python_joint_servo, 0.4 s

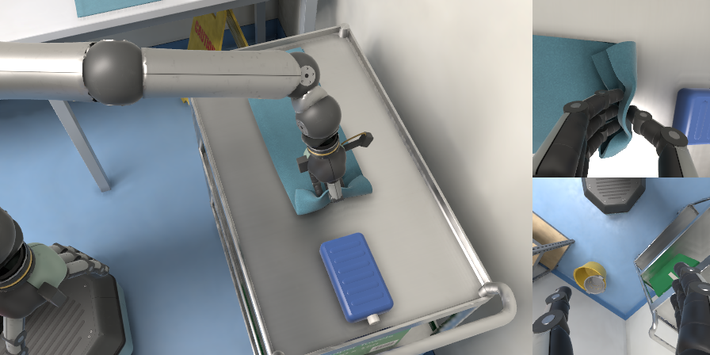R joints 139 3 -113 90 -71 48 86, 485 31 1114, 0 0 -100, 0 100 0, 126, tips 0 -75 145, 23 74 147, 0 74 147, -23 74 147. L joints 104 13 132 41 58 33 -20, 716 500 895, 19 4 -98, 68 -72 11, 7, tips 0 14 145, 23 -6 147, 0 -10 148, -23 -7 147. Torso joints 671. Camera 844 -19 1812, -24 45 -86, 89 46 -1
right.servo_j([2.418, 0.044, -1.969, 1.563, -1.231, 0.846, 1.492])
right.gripper.move(0.126)
right.move_thumb(0.000, -0.075, 0.145)
right.move_index(0.023, 0.074, 0.147)
right.move_middle(0.000, 0.074, 0.147)
right.move_ring(-0.023, 0.074, 0.147)
left.servo_j([1.809, 0.230, 2.311, 0.724, 1.009, 0.583, -0.354])
left.gripper.move(0.007)
left.move_thumb(0.000, 0.014, 0.145)
left.move_index(0.023, -0.006, 0.147)
left.move_middle(0.000, -0.010, 0.148)
left.move_ring(-0.023, -0.007, 0.147)
torso.move(0.671)

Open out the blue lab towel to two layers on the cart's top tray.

left.servo_j([1.805, 0.235, 2.328, 0.706, 1.007, 0.586, -0.344])
left.gripper.move(0.097)
left.move_thumb(0.000, 0.063, 0.147)
left.move_index(0.023, -0.063, 0.148)
left.move_middle(0.000, -0.060, 0.149)
left.move_ring(-0.023, -0.061, 0.149)
